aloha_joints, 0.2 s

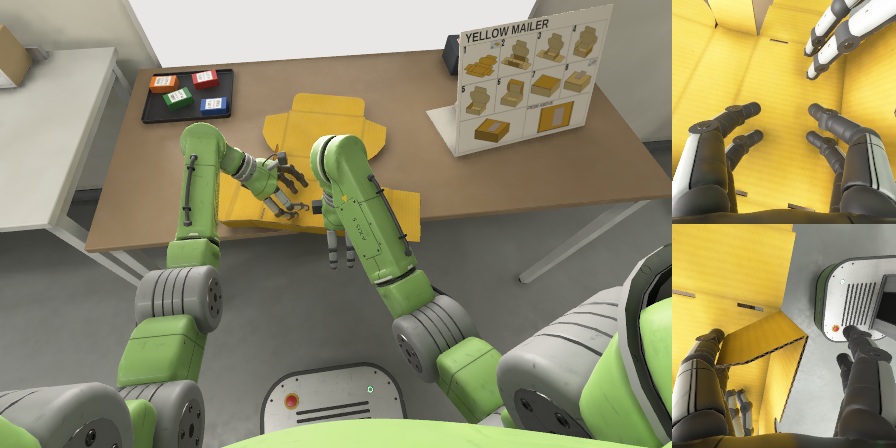R joints -20 -17 63 67 119 149 -39, 445 -62 774, 0 0 -100, -100 3 0, 126, tips 18 -75 146, 18 74 146, -18 73 147, -18 -74 146. L joints -2 7 52 36 79 -117 42, 559 22 769, -4 -64 -77, -100 5 0, 52, tips 19 34 146, 18 -34 147, -18 -33 146, -18 36 147. Torso joints 604. Base. Camera 93 -9 1434, 50 -7 -87, -13 -99 0
[-0.030, 0.124, 0.910, 0.629, 1.385, -2.041, 0.727, 0.41, 0.019, 0.034, 0.146, 0.018, -0.034, 0.147, -0.018, -0.033, 0.146, -0.018, 0.036, 0.147, -0.356, -0.302, 1.106, 1.165, 2.078, 2.598, -0.676, 1.00, 0.018, -0.075, 0.146, 0.018, 0.074, 0.146, -0.018, 0.073, 0.147, -0.018, -0.074, 0.146, 0.604, 0.000, 0.000, 0.000]

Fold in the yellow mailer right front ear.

[-0.030, 0.126, 0.879, 0.632, 1.367, -2.012, 0.693, 0.42, 0.019, 0.034, 0.146, 0.018, -0.034, 0.147, -0.018, -0.045, 0.148, -0.018, 0.024, 0.147, -0.367, -0.333, 1.226, 1.118, 2.003, 2.681, -0.739, 1.00, 0.018, -0.071, 0.146, 0.018, 0.071, 0.146, -0.018, 0.070, 0.147, -0.018, -0.071, 0.146, 0.603, 0.000, 0.000, 0.000]
